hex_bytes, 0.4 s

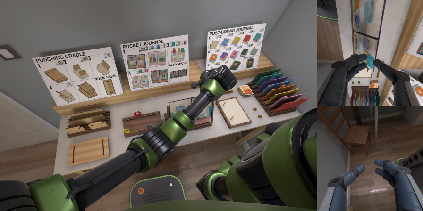R 586 706 64, 13 71 -69, -99 4 -15, 21, tips 0 -20 145, 12 18 147, -12 18 146. L 234 610 455, 6 99 11, -24 -9 97, 14, tips 0 16 145, 12 -15 146, -12 -15 147. Base. Camera 1703, 0 85 53, 100 0 0

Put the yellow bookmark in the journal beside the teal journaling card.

800800800800800800D4C800800800800800800800800800B847987E285580A7FBDEF8008108018007F48008007F2801800800800
